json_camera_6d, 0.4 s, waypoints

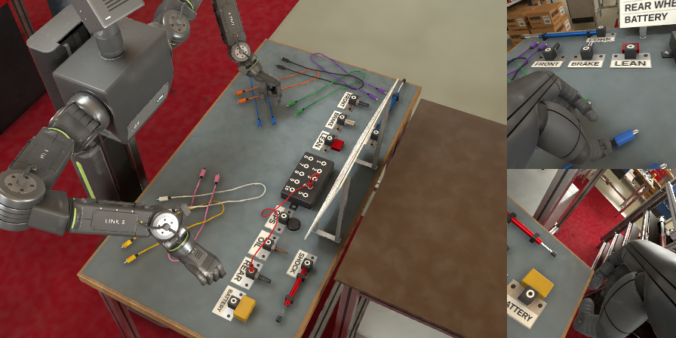R -106 251 1320, 3 62 78, 88 35 -31, 5, tips 15 26 91, 15 52 92, 5 37 62, -8 34 56, -18 32 50. L 61 -221 1868, 6 93 36, -100 7 -1, 13, tips 12 -21 104, 13 -58 106, 6 -36 62, -9 -34 56, -18 -32 50. Base. Camera 1381, -3 -63 -78
{"right": {"position": [-0.106, 0.251, 1.320], "rotation": [0.465, -0.700, 0.543, 0.885, 0.348, -0.310], "gripper": 0.005, "thumb": [0.015, 0.026, 0.091], "index": [0.015, 0.052, 0.092], "middle": [0.005, 0.037, 0.062], "ring": [-0.008, 0.034, 0.056], "little": [-0.018, 0.032, 0.050]}, "left": {"position": [0.061, -0.221, 1.868], "rotation": [0.040, 0.357, -0.933, -0.997, 0.074, -0.014], "gripper": 0.013, "thumb": [0.012, -0.021, 0.104], "index": [0.013, -0.058, 0.106], "middle": [0.006, -0.036, 0.062], "ring": [-0.009, -0.034, 0.056], "little": [-0.018, -0.032, 0.050]}, "base": [0.000, 0.000, 0.000]}

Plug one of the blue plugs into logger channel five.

{"right": {"position": [-0.106, 0.251, 1.320], "rotation": [0.465, -0.700, 0.542, 0.885, 0.348, -0.310], "gripper": 0.005, "thumb": [0.015, 0.026, 0.091], "index": [0.015, 0.053, 0.091], "middle": [0.005, 0.037, 0.062], "ring": [-0.009, 0.034, 0.055], "little": [-0.018, 0.032, 0.050]}, "left": {"position": [0.063, -0.212, 1.883], "rotation": [0.089, 0.359, -0.929, -0.993, 0.110, -0.052], "gripper": 0.013, "thumb": [0.012, -0.021, 0.105], "index": [0.013, -0.058, 0.106], "middle": [0.006, -0.036, 0.062], "ring": [-0.009, -0.034, 0.056], "little": [-0.017, -0.032, 0.049]}, "base": [0.000, 0.000, 0.000]}
